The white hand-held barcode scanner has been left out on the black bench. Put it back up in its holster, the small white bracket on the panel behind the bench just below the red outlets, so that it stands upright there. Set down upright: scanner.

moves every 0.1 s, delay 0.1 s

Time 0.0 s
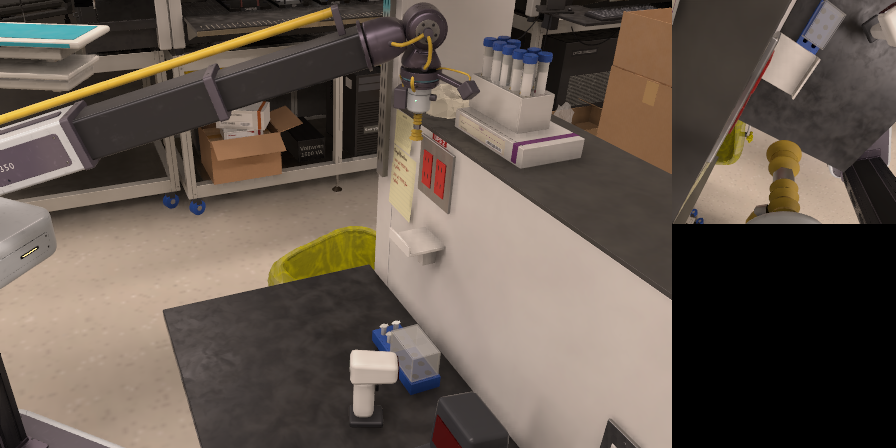C530 R532607522500600500461500408040e508566521

hold
R499503497500499500500
R497507493500497500500
R494514484500494501500
R491522475500491501500
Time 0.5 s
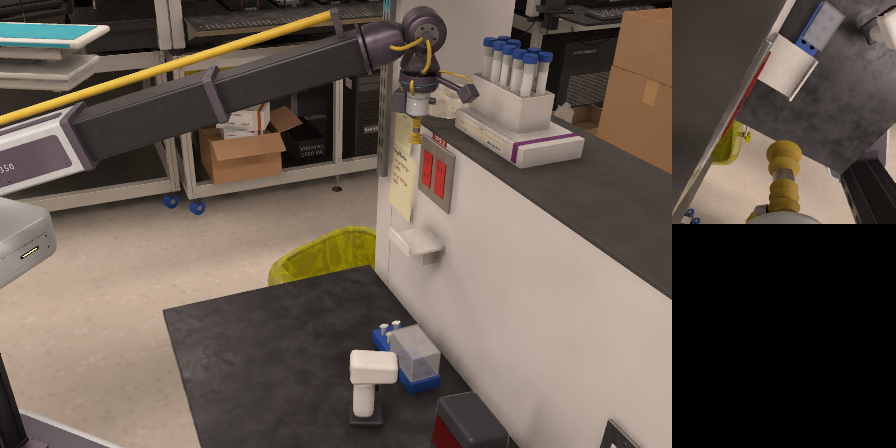C530 R531609519500600500465499406040e507569519

R489530466500489501500
R487536462500488501500
R486539458500487501500
R485540455500487501500
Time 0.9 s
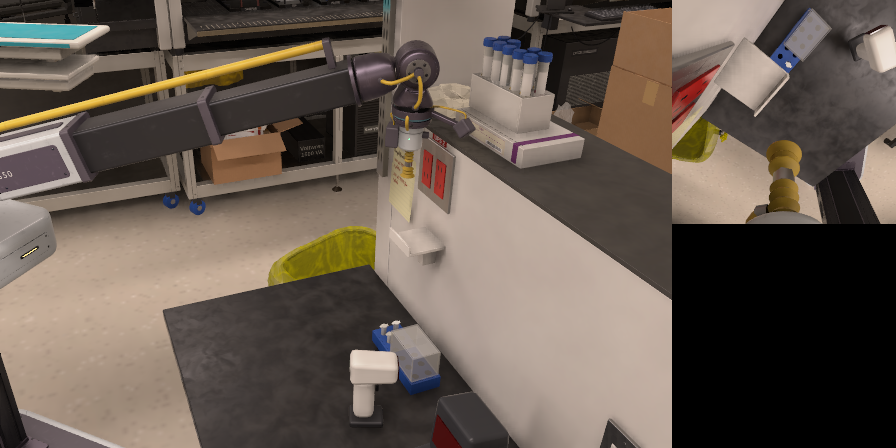C530 R527621507498600500478499402040e504577509

R484541454500488501500
R483542454500488501500
R483543456500488501500
R483545457500488500500
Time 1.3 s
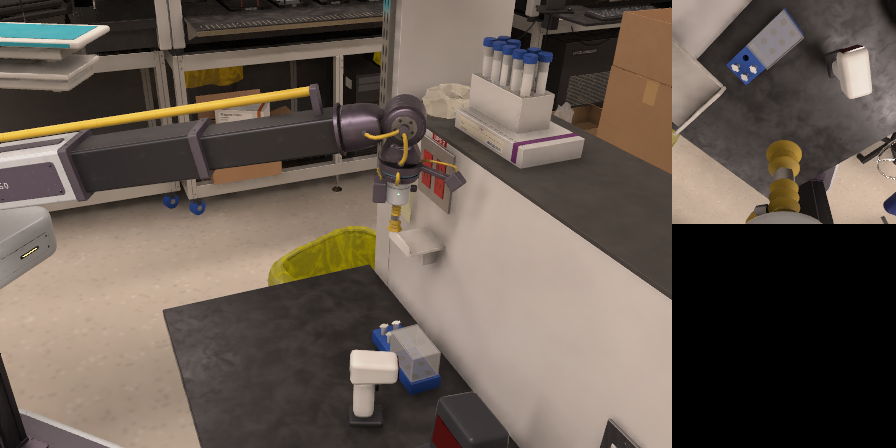C530 R520637489497600500495499400040e498592494

R484546458501488501500
R486544458501488501500
R488542461500487501500
R489541467500487501500
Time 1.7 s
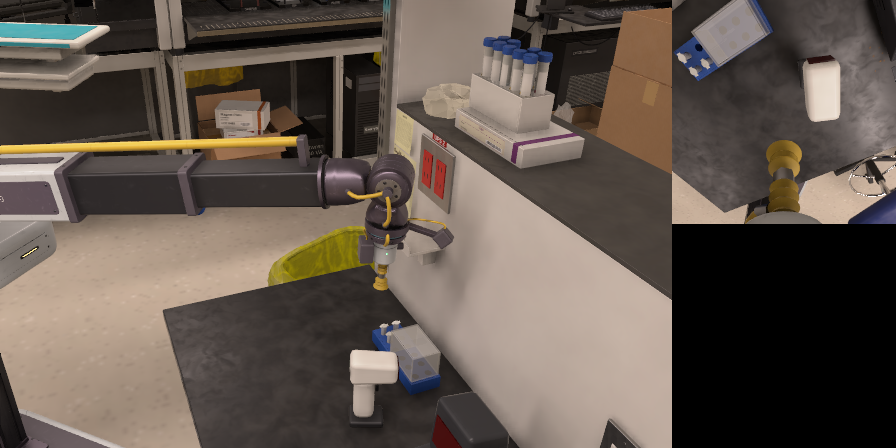C530 R515655472496600500512501401040e493608478

R491536474500488501500
R494532480500488501500
R496524487500490500500
R498517494500493500500
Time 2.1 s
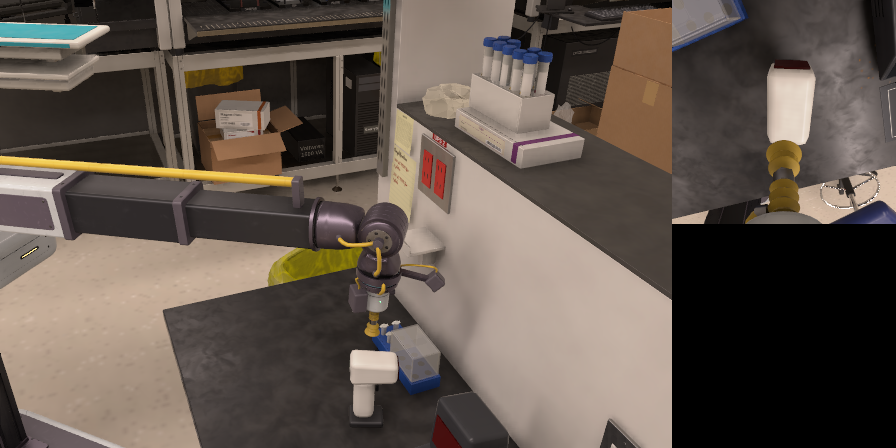C530 R511669462495600500528501404040e490621469

R499510498500496500500
hold
hold
hold
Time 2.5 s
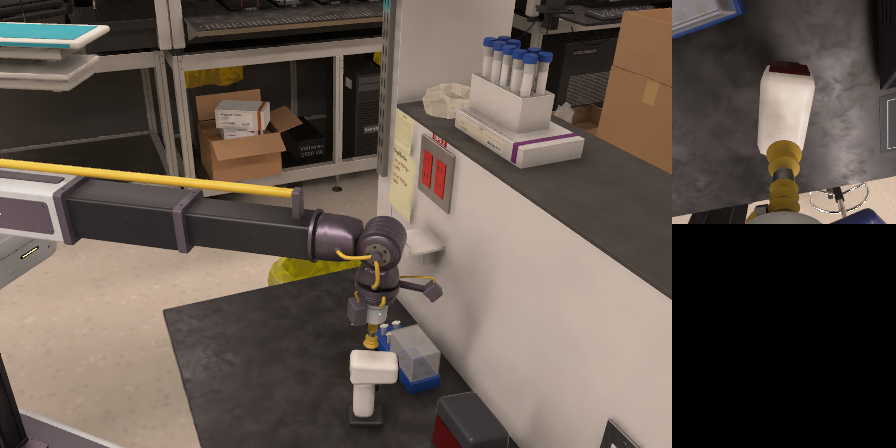C530 R511673461495600500533501406040e489625467

R501506500500500500460
R501513501
R501517501
R500514501
R499511500
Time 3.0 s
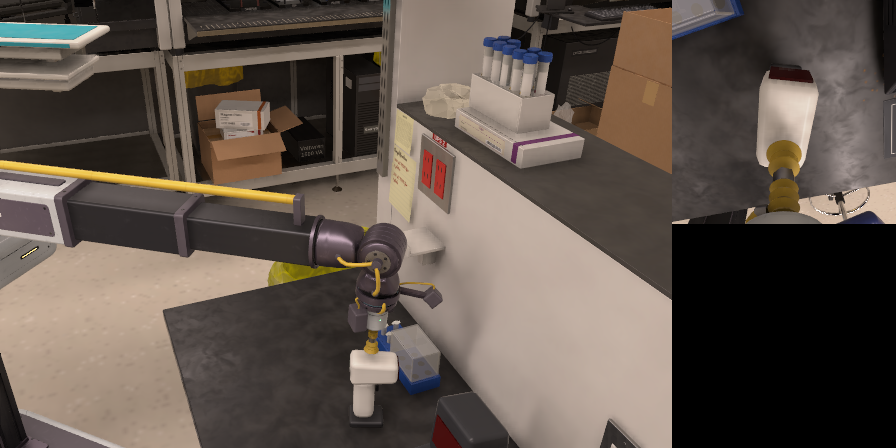C530 R511677461495600500533501406000e490629468

R499508500
R500505500
hold
hold
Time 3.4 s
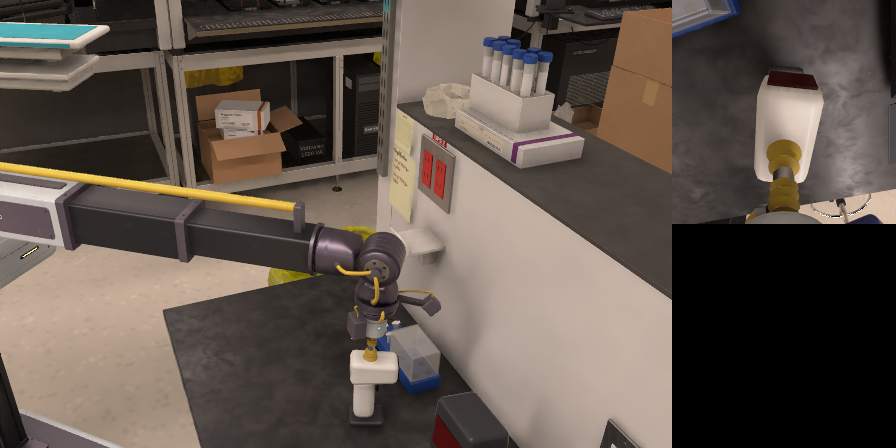C530 R511680461495600500533501406000e490632468

R500495500
R500487501500501500500
R498473503500505500500
R496463505500510500500
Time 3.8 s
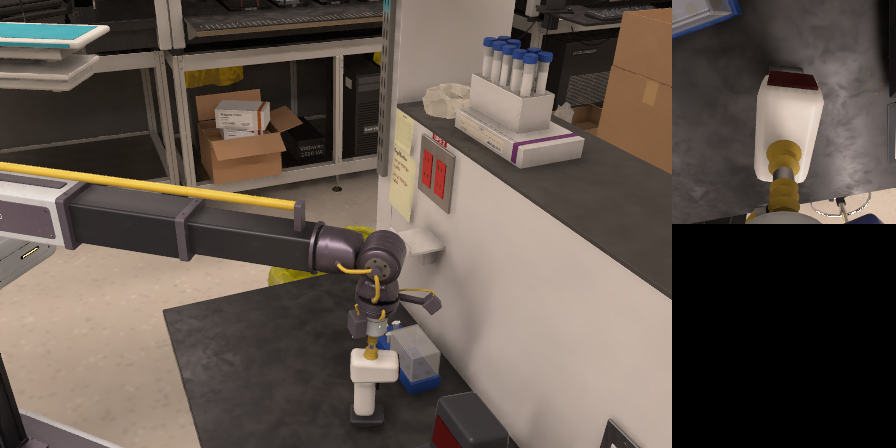C530 R511677462495600500532501405000e489627468

R495453508500514500500
R495446512500517500500
R495443518500519499500
R496444522500519499500
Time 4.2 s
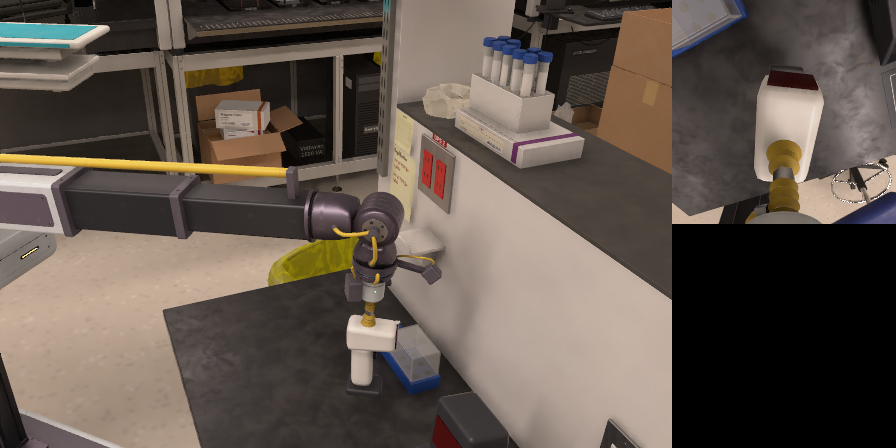C530 R509658465495600500513501401000e487610472

R496446526500519500500
R498448531500519500500
R500451539500519500500
R503455544500519500500
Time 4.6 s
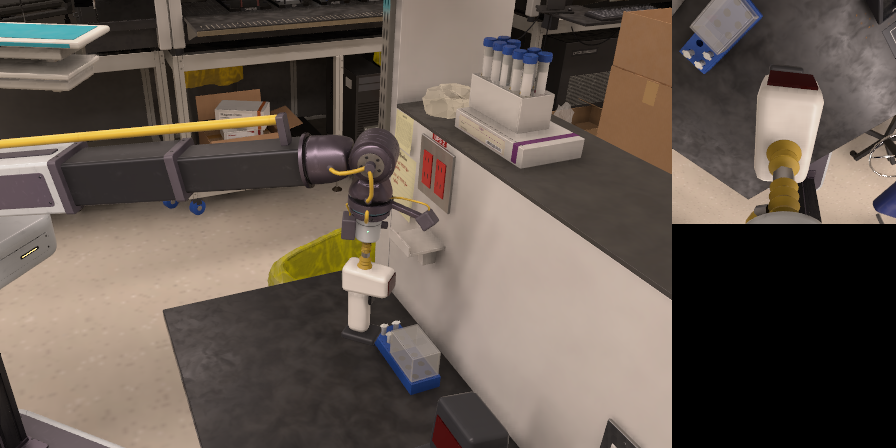C530 R508637477496600501486501401000e486592482

R506458546501519500500
R510462547501519500500
R515466547500519500500
R520472548500519500500
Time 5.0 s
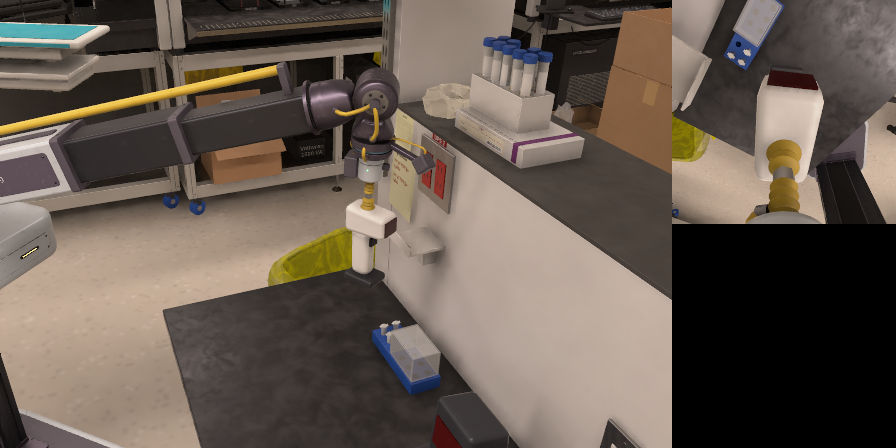C530 R510623492496600503464501407000e488581494

R525478544500519500500
R529485539501519500500
R529491530501518500500
R525497521501517500500
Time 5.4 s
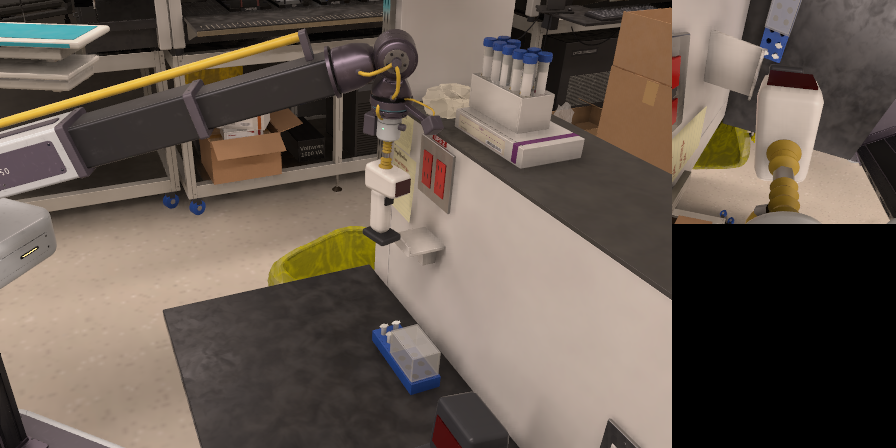C530 R519614510497600504441501419000e497573509

R518500512500514500500
R513501507500510500500
R507500503500505500500
hold
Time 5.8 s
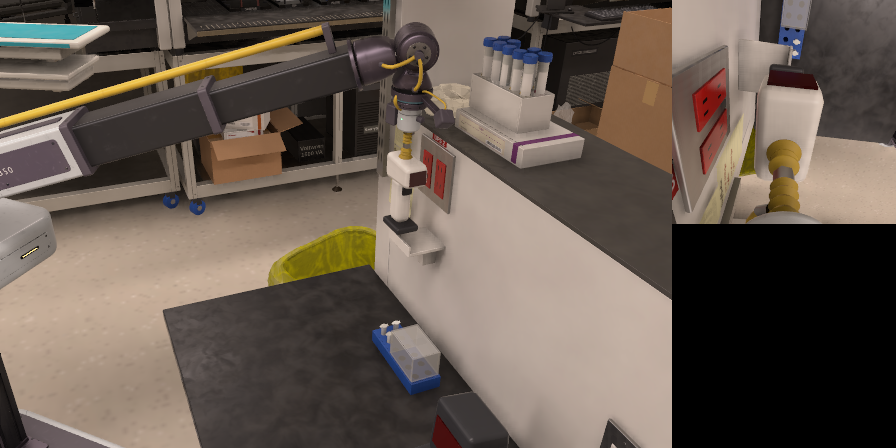C530 R527613517498600505427501432000e504572514

hold
hold
R504500501
R510501502
R516505503
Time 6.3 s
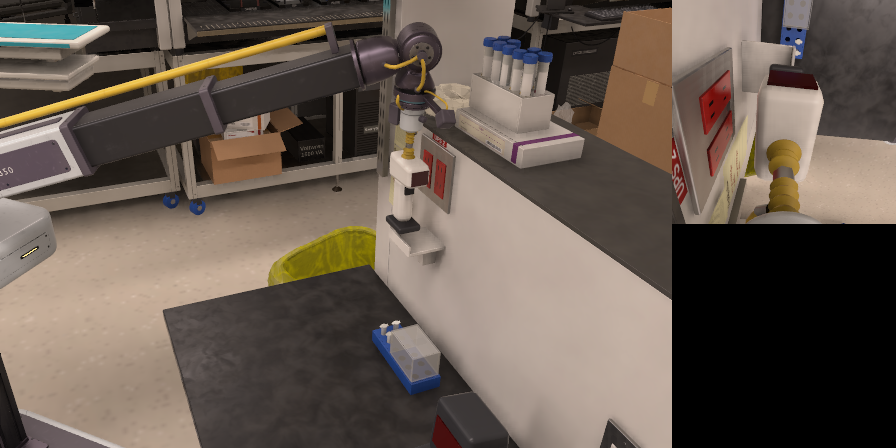C530 R528613517498600505426501433000e505572514

R517509503
R512513502
R506513500
R502510499
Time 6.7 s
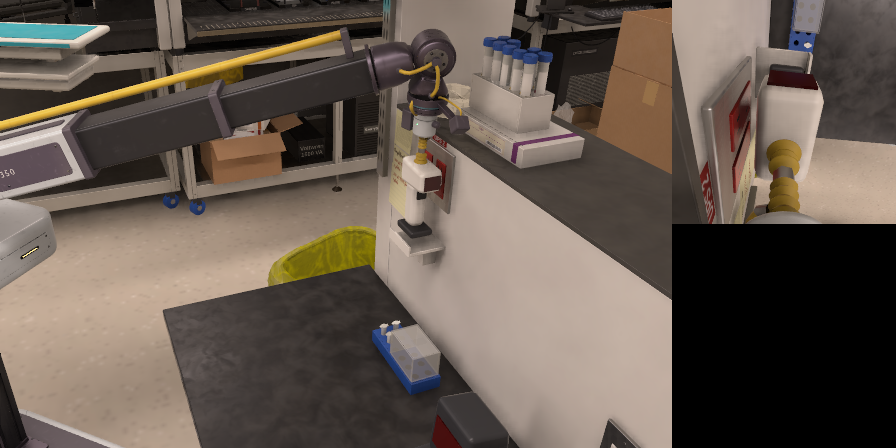C530 R534617518497600505426501433000e511575515

R500507499
R500506500
R500505500
hold
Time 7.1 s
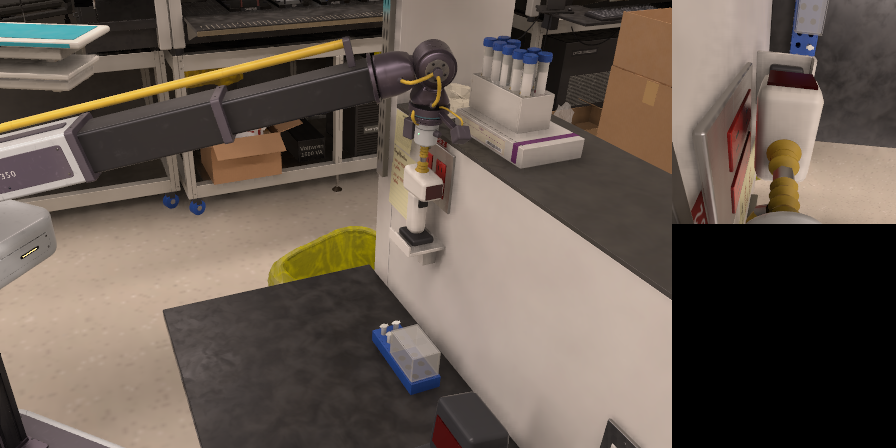C530 R535620518498600505426501433000e512578515

hold
R500502501500500500530
hold
hold
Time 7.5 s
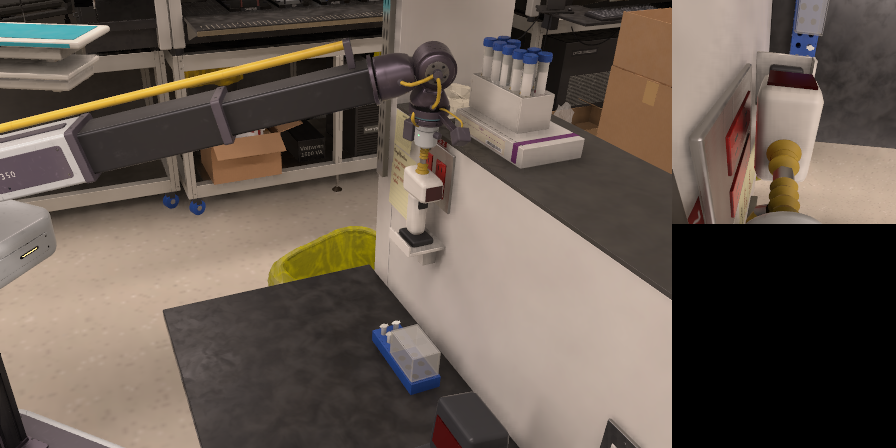C530 R535621518498600505426502433000e512579515

hold
hold
hold
R501496500
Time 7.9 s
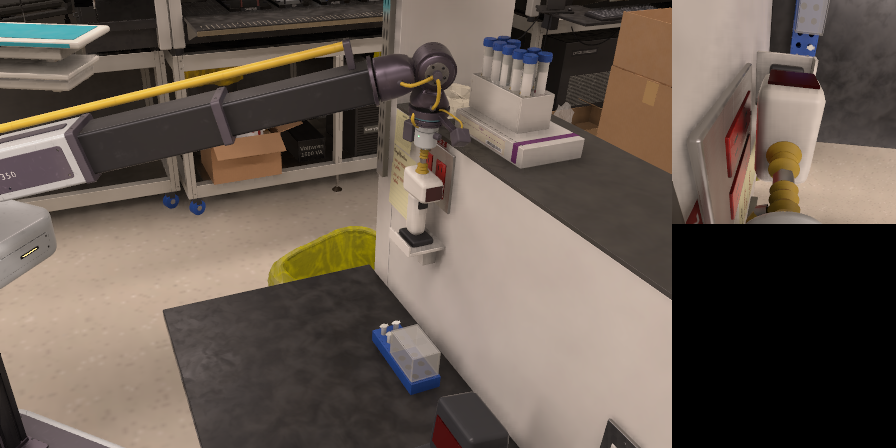C530 R535621518498600505426502433040e512579515

R501489500
R495481498
R484476495
R471476490
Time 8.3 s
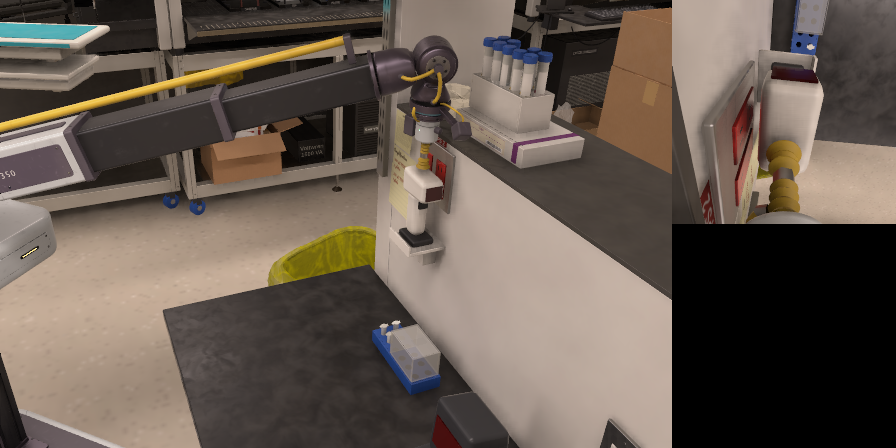C530 R535618518498600505426502433040e511576515

R460482485
R457490483
R462495483
R472497487
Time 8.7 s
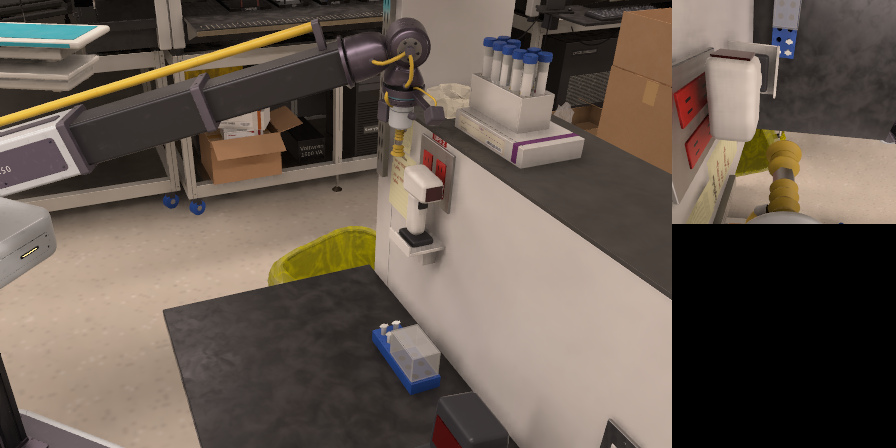C530 R521610513498600505426502433040e498570511

R481498491
R489499495
hold
hold
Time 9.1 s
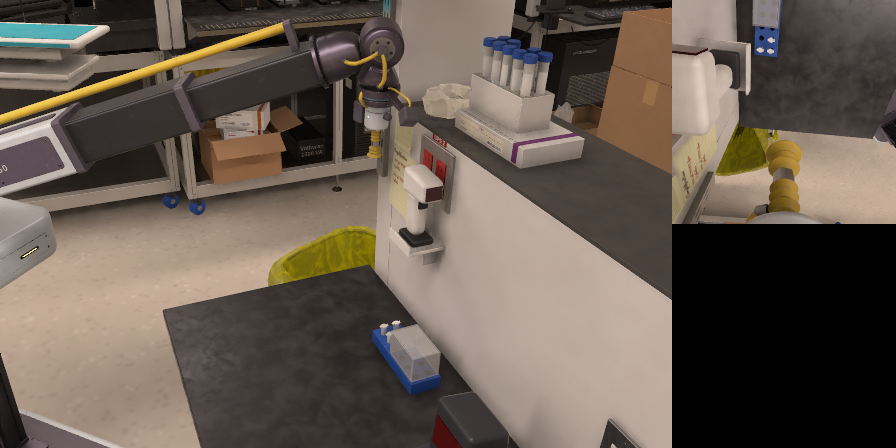C530 R512609509498600505426502433040e490569507

hold
hold
hold
hold
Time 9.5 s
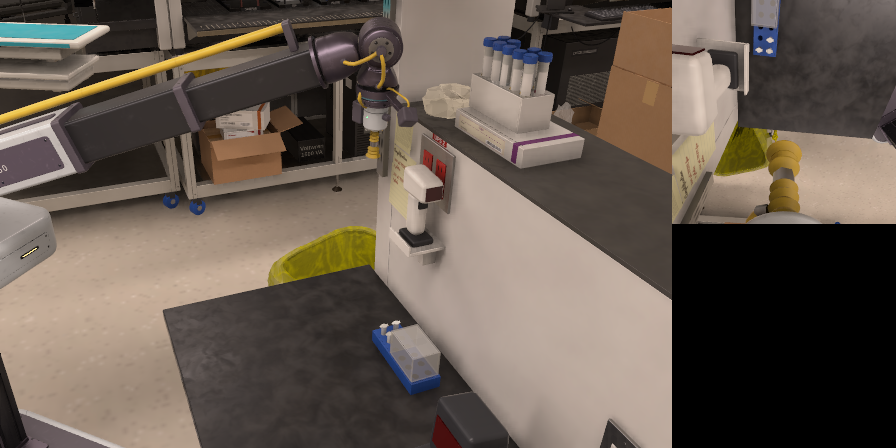C530 R512609509498600505426502433040e489569507

hold
hold
hold
hold
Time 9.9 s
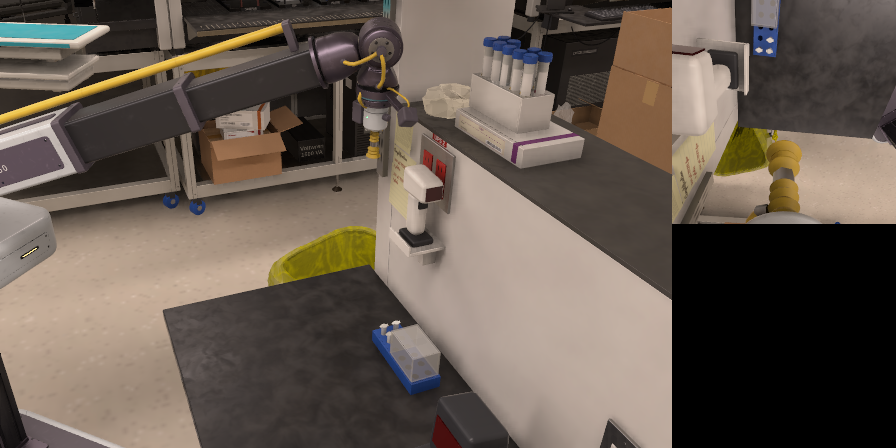C530 R512609509498600505426502433040e489569507

done
